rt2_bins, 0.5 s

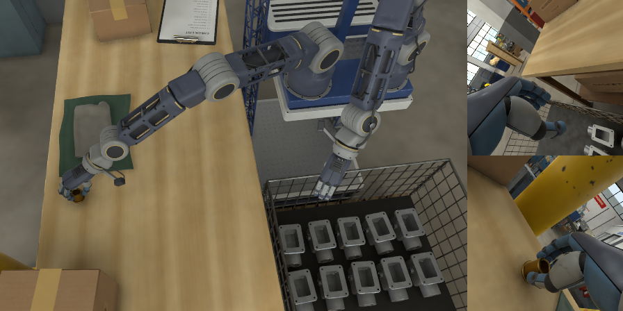R 504 -889 34, 10 -27 -96, 34 -89 29, 24, tips 13 20 104, 18 56 105, 3 57 105, -11 52 102. L 601 -200 110, 7 -5 -100, -81 57 -9, 41, tips 13 -12 104, 17 -66 105, 3 -66 105, -10 -66 102. Camera 993 -529 1049, -48 9 -87, 14 99 3

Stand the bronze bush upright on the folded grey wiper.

0 90 136 170 128 128 128 230 128 132 127 127 125 128 128 126 128 128 127 128 128 128 128 128 128 128 126 128 128 128 128 128 128 128 128 128 128 128 128
